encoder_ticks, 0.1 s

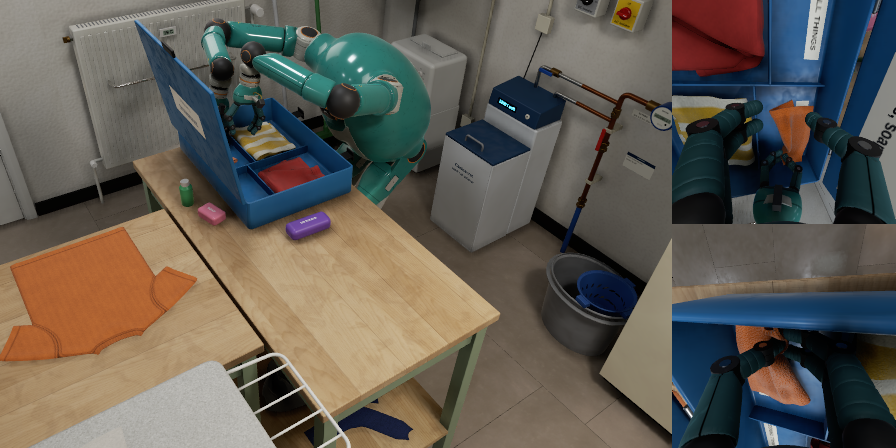R joints 126 55 -78 100 86 -85 -107, 577 -78 845, 27 0 -96, -96 0 -27, 0, tips 0 -7 143, 12 7 144, -12 6 144. L joints 138 62 -77 98 -79 95 67, 548 109 961, 21 0 -98, 98 0 21, 47, tips 0 33 145, 12 -31 147, -12 -31 147. Torso joints 304. Base. Camera 1241 1551 1925, -45 -62 -64, -82 56 4
3478,2678,1161,3186,3023,1080,832,0,0,-7,143,12,7,144,-12,6,144,3624,2748,1177,3160,1150,3129,2816,47,0,33,145,12,-31,147,-12,-31,147,304,0,0,2048

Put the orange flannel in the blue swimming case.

3475,2667,1151,3156,3060,1074,809,1,0,17,127,12,-13,134,-12,-12,134,3622,2748,1177,3161,1149,3128,2816,47,0,33,145,12,-31,147,-12,-32,147,305,0,0,2048
